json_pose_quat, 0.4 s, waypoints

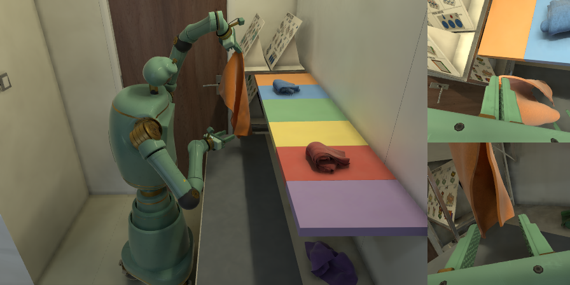R 429 42 1014, 75 66 0, 66 -75 0, 55. L 487 124 1424, 50 51 -70, 3 -82 -58, 3. Base. Camera 396 -1387 1767, -3 87 -49, 100 1 -3
{"right": {"position": [0.429, 0.042, 1.014], "rotation": [0.251, -0.661, -0.250, -0.661], "gripper": 0.055}, "left": {"position": [0.487, 0.124, 1.424], "rotation": [0.297, -0.919, 0.063, -0.250], "gripper": 0.003}, "base": [0.000, 0.000, 0.000]}

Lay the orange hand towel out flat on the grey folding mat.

{"right": {"position": [0.436, 0.047, 1.012]}, "left": {"rotation": [0.297, -0.919, 0.063, -0.251]}}
